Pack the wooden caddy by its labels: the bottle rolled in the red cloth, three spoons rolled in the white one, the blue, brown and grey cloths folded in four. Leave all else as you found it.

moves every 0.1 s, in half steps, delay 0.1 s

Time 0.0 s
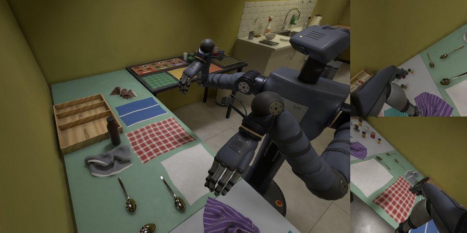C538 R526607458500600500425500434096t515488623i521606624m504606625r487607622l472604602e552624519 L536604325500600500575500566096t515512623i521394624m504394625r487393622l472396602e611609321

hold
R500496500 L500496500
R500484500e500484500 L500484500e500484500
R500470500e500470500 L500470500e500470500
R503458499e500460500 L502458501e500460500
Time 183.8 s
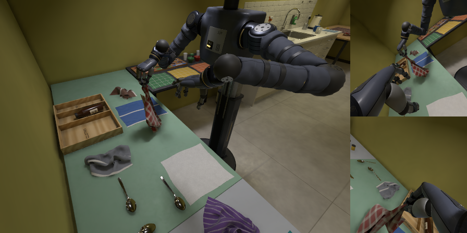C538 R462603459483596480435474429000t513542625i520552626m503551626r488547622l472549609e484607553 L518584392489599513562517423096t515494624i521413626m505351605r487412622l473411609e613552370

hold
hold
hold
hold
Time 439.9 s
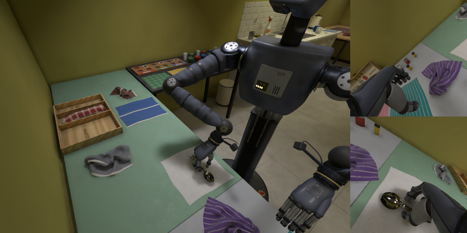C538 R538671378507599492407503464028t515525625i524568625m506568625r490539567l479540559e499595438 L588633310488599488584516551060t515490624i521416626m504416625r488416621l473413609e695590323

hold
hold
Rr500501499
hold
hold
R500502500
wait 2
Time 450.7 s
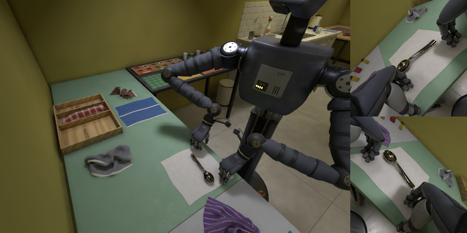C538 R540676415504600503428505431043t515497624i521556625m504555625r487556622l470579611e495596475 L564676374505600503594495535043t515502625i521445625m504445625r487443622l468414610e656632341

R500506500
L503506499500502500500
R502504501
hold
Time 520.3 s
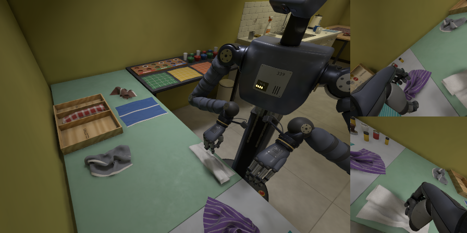C538 R550658392508599486412501453000t520542599i516561628m506544589r490538575l479537564e535638480 L578635346488599493584514553060t515491624i521416625m504416625r487415622l472413609e673617329

Rt496450525i502541498m498559537r497555549l495544546
Rt498462506i505527495m500551517r498563527l493565526
Rt499483498l496550505
Rm500509499l499524494
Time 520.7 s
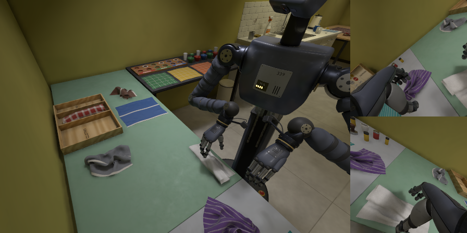C538 R550658392508599486412501453096t516491624i520602626m504603626r487601623l472595607e535638480 L578635346488599493584514553060t515491624i521416625m504416625r487415622l472413609e673617329

Rt500497499r500506499l501507497
Rl500505497
R499502497t500507501i500494500m500491500r500492500l500495502
R500504491497502501500t500516501i500490500m500488500r500488500l500490505
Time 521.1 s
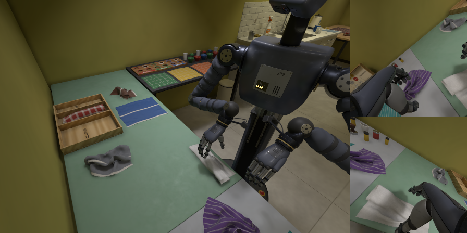C538 R550659392508599486412501453096t515490623i521601626m504604625r487604622l473600605e535638480 L578635346488599493584514553060t515491624i521416625m504416625r487415622l472413609e673617329

R500510482496504500500t500515501i500490500m500488500r500489500l500489505
R502516479496504498500t500512500i500491499m500488500r500489500
R502520479496506498500t499502500i500500499m500499500r500493500l500498501
R502522479494506499500t500508500i500496500m500498500r500492500l500497500
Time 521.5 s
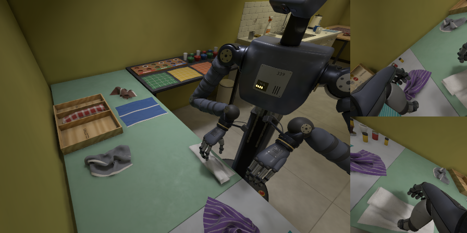C538 R550662388508598483410500456068t515506624i521589625m504589625r487589622l472590609e537640478 L578635346488599493584514553060t515491624i521416625m504416625r487415622l472413609e673617329

R502526483496504500500t500504500i500496500m500496500r500498500l500498500
R502528488498502499500t500504500i500494500m500495500r500496500l500497500
R502528492i500496500m500495500l499500499
R503530495t500505500i500497500m500499500l499502499e499500502
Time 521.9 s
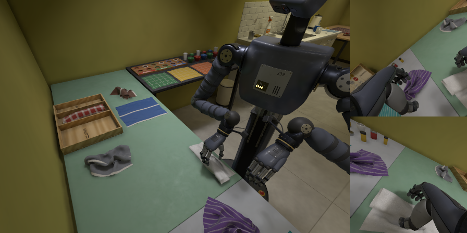C538 R551668385509598481409500457060t515510624i521584625m504586625r487584622l473583611e539641478 L578635346488599493584514553060t515491624i521416625m504416625r487415622l472413609e673617329

R502530496t500513499i500494500m500497499l499503498
R500526500t500499500i501500500m500498500
R499520502i500502500m500499500
R500516500i500503500
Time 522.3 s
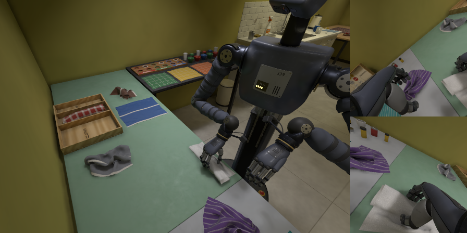C538 R551674384508598481409500458056t515512624i521583625m504583625r487584622l473582611e540641479 L578635346488599493584514553060t515491624i521416625m504416625r487415622l472413609e673617329

R500510500
hold
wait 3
Rt500505500i500495500m500495500r500495500l499504498
Rl499504498
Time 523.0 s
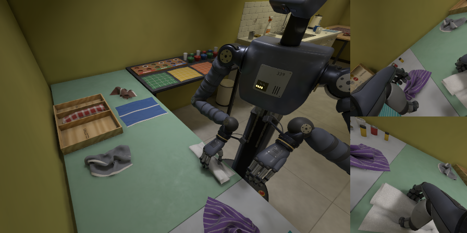C538 R551675384508598481409500457058t515510624i521583625m504583625r487584622l473582611e540641479 L578635346488599493584514553060t515491624i521416625m504416625r487415622l472413609e673617329

Rt500505500i500495500m500495500r500495500l499504498
Rt500504500i500495500m500495500r500495500l499503498
Rt500504500i500495500m500495500r500494500l499503498
Rt500504500i500495500m500495500r500494500l499505498
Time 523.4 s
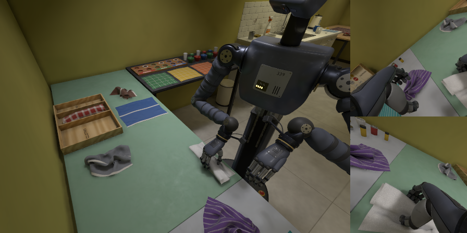C538 R551675384508598481409500457045t515516624i521576625m504576625r487577622l473582611e540641479 L578635346488599493584514553060t515491624i521416625m504416625r487415622l472413609e673617329

Rt500504500i500495500m500495500r500494500l499508498
Rt500504500i500496500m500495500r500494500
Rt500504500i500496500m500495500r500494500
Rt500504500i500496500m500495500r500494500
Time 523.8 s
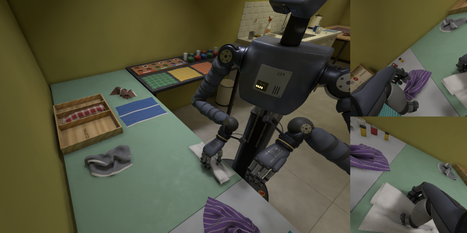C538 R551675384508598481409500457034t515521625i521570625m504570625r487569622l472589609e540641479 L578635346488599493584514553060t515491624i521416625m504416625r487415622l472413609e673617329

Rt500504500i500496500m500495500r500494500
Rt500505500i500496500m500495500r500494500
Rt500505500i500496500m500495500r500494499
Rt500505500i500495500m500495500r500494499
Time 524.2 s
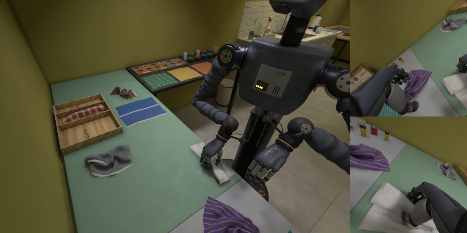C538 R551675384508598481409500457023t515526625i521565625m504564625r487562622l472590609e540641479 L578635346488599493584514553060t515491624i521416625m504416625r487415622l472413609e673617329

Rt500505500i500495500m500495500r500494500
Rt499504500i500495500m500495500r500495500
Rt499505500i500495500m500495500r500495500
Rt500505500i500495500m500495500r500494500
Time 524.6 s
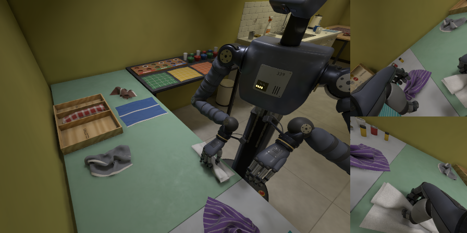C538 R551675384508598481409500457012t515531625i521559625m504557625r487556622l472590609e540641479 L578635346488599493584514553060t515491624i521416625m504416625r487415622l472413609e673617329

Rt500505500i500495500m500495500r500494500
Rt500506500i500494500m500495500r500494499
Rt500507500i500494500m500494500
Rt500503499i500493499m500494500
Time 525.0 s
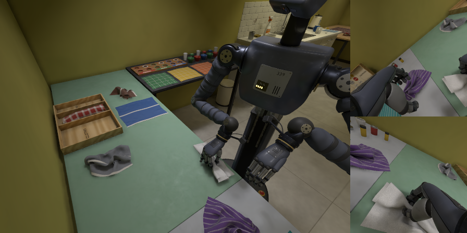C538 R551675384508598481410500457005t515534626i521555627m504552626r487550622l472590609e540641479 L578635346488599493584514553060t515491624i521416625m504416625r487415622l472413609e673617329

Rt500508498m500498499
Rt500514497i499492498m500496498
Rt501519495i499491497m501496497
Rt501521494
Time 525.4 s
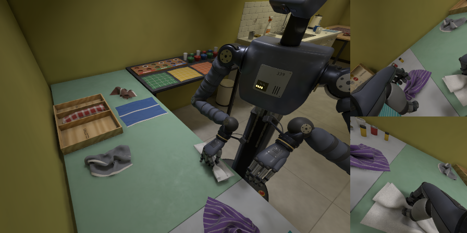C538 R551675384508598481409500457004t515533626i521553627m504550626r487549622l472590609e540641479 L578635346488599493584514553060t515491624i521416625m504416625r487415622l472413609e673617329

Ri499490496
hold
hold
hold
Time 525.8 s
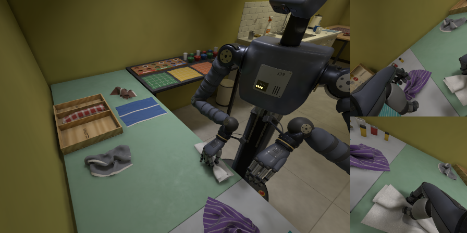C538 R551675384508598481409500457000t516537626i521553626m505551626r487549622l472590609e540641479 L578635346488599493584514553060t515491624i521416625m504416625r487415622l472413609e673617329

hold
R498496499t501518493i499489496m500494497
R496490498t501521493i499488496
R494484495m500493497
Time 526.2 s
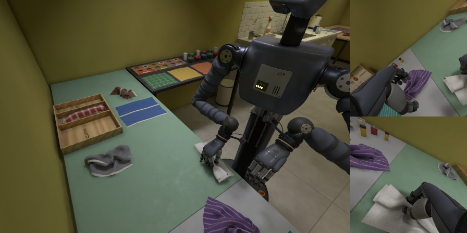C538 R550674384508598481409500457000t516537625i520554627m504551626r487548622l472590609e540641479 L578635346488599493584514553060t515491624i521416625m504416625r487415622l472413609e673617329

R492482494t501521493i500487495
R489482492
R486482493t501521492
R486482493
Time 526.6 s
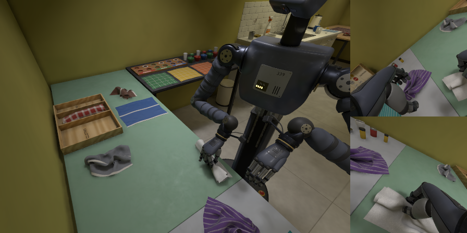C538 R548671383508598481410500457000t516538626i522554627m504550626r487549622l472590609e538640477 L578635346488599493584514553060t515491624i521416625m504416625r487415622l472413609e673617329

R487482491
R487484491
R487484491
R484482492e486494488
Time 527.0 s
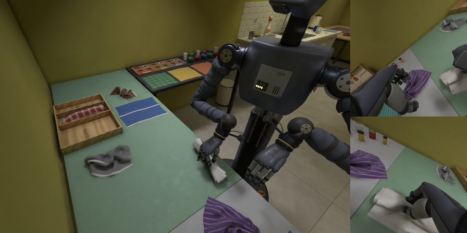C538 R545667381509598481410500457000t516538625i522554627m504550626r487549622l472590609e537640475 L578635346488599493584514553060t515491624i521416625m504416625r487415622l472413609e673617329

R486484493e486494488
R488486494
R490486493
R494490495
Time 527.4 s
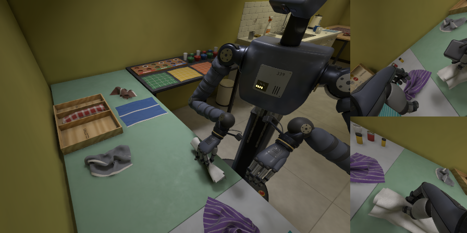C538 R542664379508598481409500458000t516538625i522554627m504550626r487549622l472590609e534639472 L578635346488599493584514553060t515491624i521416625m504416625r487415622l472413609e673617329

R495494497
R496496498
hold
hold
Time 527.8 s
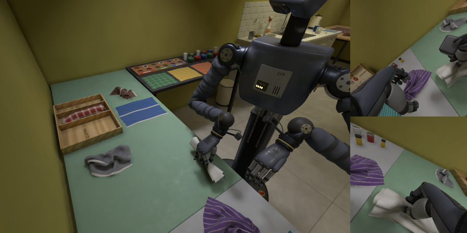C538 R541663378508598481410500457000t516538625i522554627m504550626r487549622l472590609e534639472 L578635346488599493584514553060t515491624i521416625m504416625r487415622l472413609e673617329

hold
hold
hold
hold
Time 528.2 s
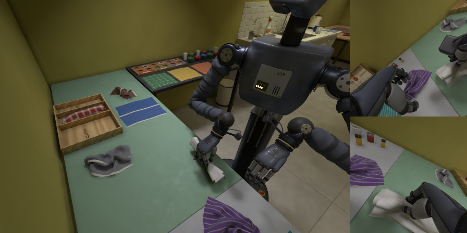C538 R542663378508598481409500457000t516538625i522554627m504550626r487549622l472590609e534639472 L578635346488599493584514553060t515491624i521416625m504416625r487415622l472413609e673617329

hold
hold
hold
hold
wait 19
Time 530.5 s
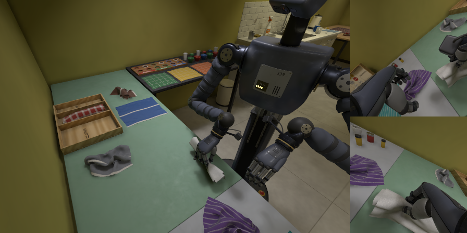C538 R542663378508598481409500457000t516538625i522554627m504550626r487549622l472590609e534639472 L578635346488599493584514553060t515491624i521416625m504416625r487415622l472413609e673617329

hold
hold
hold
hold
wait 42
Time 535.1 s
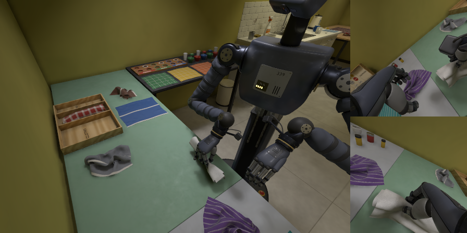C538 R542663378508598481409500457000t516538625i522554627m504550626r487548622l472590609e534639472 L578635346488599493584514553060t515491624i521416625m504416625r487415622l472413609e673617329

hold
hold
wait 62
R496486500496502498500
R492474503493502496500
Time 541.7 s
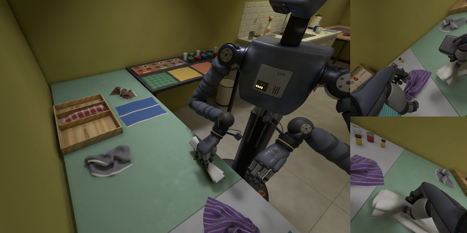C538 R541662378509598480409500458000t516538625i522554626m504550626r487548622l472590609e534639472 L578635346488599493584514553060t515491624i521416625m504416625r487415622l472413609e673617329

R487462504491502495500
R481454506489502494500
R479452509491506495500
R477454513495510497500e486492502
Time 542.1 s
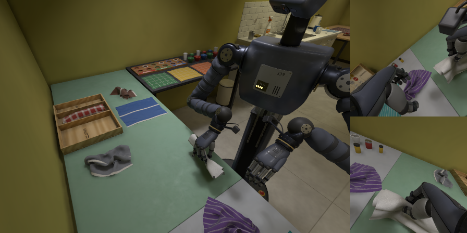C538 R537653379512596473408500461000t516538625i522554626m504550626r487548622l472590609e532637474 L578635346488599493584514553060t515491624i521416625m504416625r487415622l472413609e673617329

R479458514496512498500e485492499
R480466517496512500500
R484476514498508499500
R487484511498504499500
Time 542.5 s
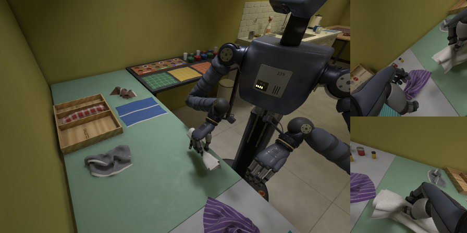C538 R533646382510595469405500468000t516538625i522554626m504550626r487548622l472590609e529636474 L578635346488599493584514553060t515491624i521416625m504416625r487415622l472413609e673617329

R495490506500502500500
hold
hold
hold
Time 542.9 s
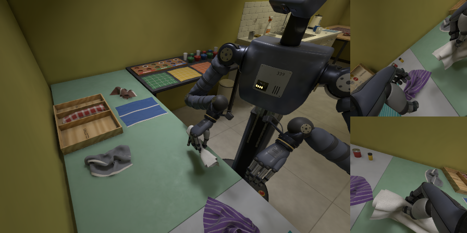C538 R532644383510595469405500469000t516538625i522554626m504550626r487548622l472590609e529636474 L578635346488599493584514553060t515491624i521416625m504416625r487415622l472413609e673617329

hold
hold
B500500502
B500500504
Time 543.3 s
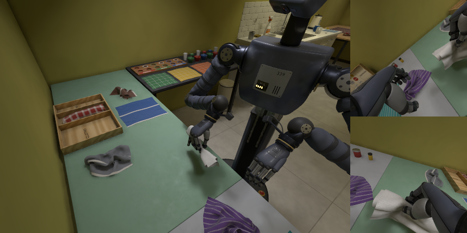C538 R532644383510595469405500469000t516538625i522554626m504550626r487548622l472590609e529636474 L578635346488599493584514553060t515491624i521416625m504416625r487415622l472413609e674617329

B500500506
B500500508
B500500511
B500500512
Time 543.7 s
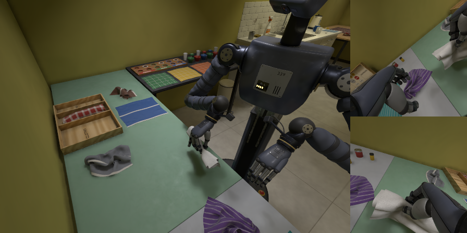C538 R534644381511595470406500467000t516538625i522554626m504550626r487548622l472590609e528636472 L580635345488599493583514554060t515491624i521416625m504416625r487415622l472413609e676617330

B500500514
B500500515
B500500516
B500500516
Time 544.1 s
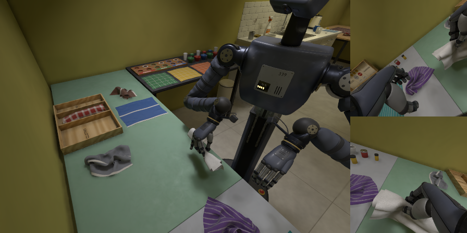C538 R537644377512595470407500462000t516538625i522554626m504550626r487548622l472590609e527636468 L584635343488599492580514559060t515491624i521416625m504416625r487415622l472413609e681617333

B500500516
B500500517
B500500517
B500500516
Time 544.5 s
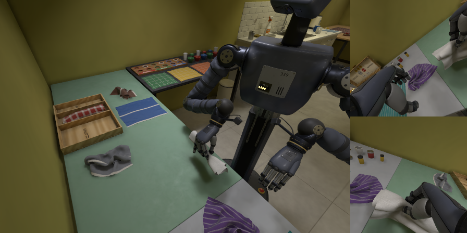C538 R540644373514595471409500458000t516538625i522554626m504550626r487548622l472590609e526636463 L589635342489599492577514562060t515491624i521416625m504416625r487415622l472413609e687617336

B500500514
B500500513
B500500512
B500500511
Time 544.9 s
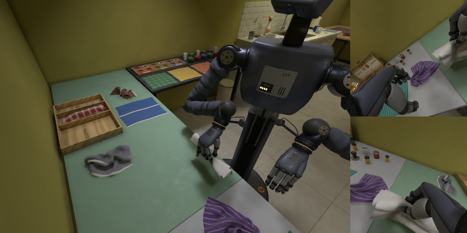C538 R543644369515595471411500454000t516538625i522554626m504550626r487548622l472590609e525636458 L594635340489599491574514566060t515491624i521416625m504416625r487415622l472413609e691617339

B500500509
B500500506
B500500504
hold
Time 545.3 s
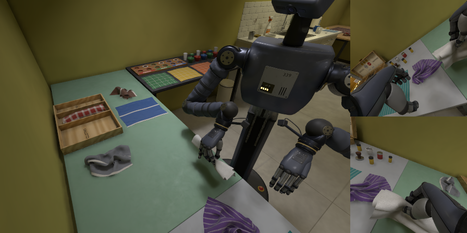C538 R544644367515595472412500452000t516538625i522554626m504550626r487548622l472590609e525636456 L596635340489599491573514567060t515491624i521416625m504416625r487415622l472413609e693617340

B500500501
B500500502
B500500505
B500500508
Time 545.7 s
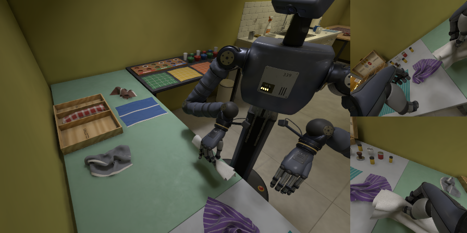C538 R545644367516595472413500451000t516538625i522554626m504550626r487548622l472590609e524636456 L596635339490599491572514568060t515491624i521416625m504416625r487415622l472413609e694617341

B500500510
B500500511
B500500513
B500500515
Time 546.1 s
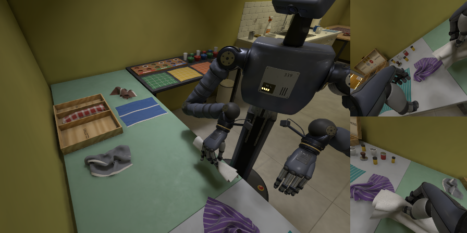C538 R547644364517595472414500449000t516538625i522554626m504550626r487548622l472590609e524636452 L600635339490599490570514570060t515491624i521416625m504416625r487415622l472413609e697617343

B500500516
B500500516
B500500516
B500500517
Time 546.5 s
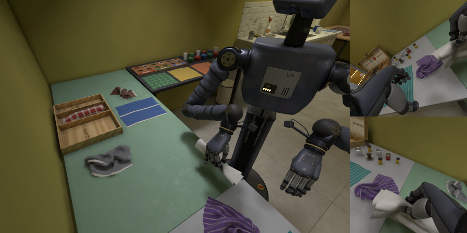C538 R551644361518595473417500445000t516538625i522554626m504550626r487548622l472590609e523636447 L605635337490599490567514573060t515491624i521416625m504416625r487415622l472413609e702617347

B500500517
B500500516
B500500514
B500500513
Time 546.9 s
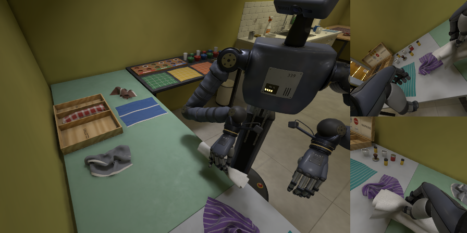C538 R555644357519595474420500440000t516538625i522554626m504550626r487548622l472590609e523636442 L610635337491599489563514577060t515491624i521416625m504416625r487415622l472413609e707617351

B500500512
B500500511
B500500509
B500500506
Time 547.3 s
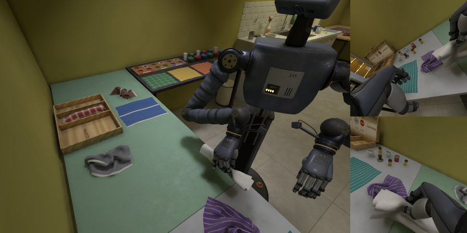C538 R558644355520595475422500438000t516538625i522554626m504550626r487548622l472590609e523636439 L614635336491599489560514579060t515491624i521416625m504416625r487415622l472413609e710617354

B500500504
hold
hold
B500500502
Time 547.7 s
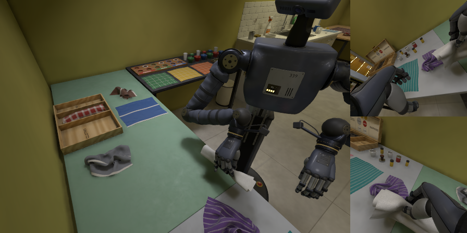C538 R559644354520595475423500437000t516538625i522554626m504550626r487548622l472590609e523636438 L615635336491599489559514579060t515491624i521416625m504416625r487415622l472413609e710617354

B500500505
B500500508
B500500510
B500500512
